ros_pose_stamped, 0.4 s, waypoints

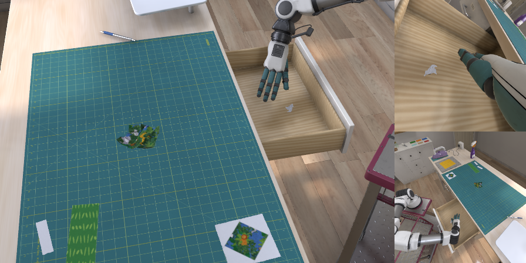R 149 -644 827, 6 -9 -99, 95 30 3, 29, tips 56 104 74, 27 143 97, 5 153 102, -18 145 98. Camera 1279 -161 1832, -58 -40 -71, -56 83 -2
pose: {position: {x: 0.1492, y: -0.6437, z: 0.8266}, orientation: {x: 0.591, y: 0.804, z: -0.020, w: 0.053}}
gripper: {position: 0.0291}
thumb: {thumb_x: 0.0559, thumb_y: 0.1041, thumb_z: 0.0740}
index: {index_x: 0.0266, index_y: 0.1434, index_z: 0.0971}
middle: {middle_x: 0.0047, middle_y: 0.1531, middle_z: 0.1018}
ring: {ring_x: -0.0180, ring_y: 0.1447, ring_z: 0.0978}

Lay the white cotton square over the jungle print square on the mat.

pose: {position: {x: 0.1408, y: -0.6420, z: 0.8326}, orientation: {x: 0.703, y: 0.710, z: -0.015, w: 0.036}}
gripper: {position: 0.0293}
thumb: {thumb_x: 0.0557, thumb_y: 0.1038, thumb_z: 0.0744}
index: {index_x: 0.0267, index_y: 0.1439, index_z: 0.0965}
middle: {middle_x: 0.0048, middle_y: 0.1525, middle_z: 0.1021}
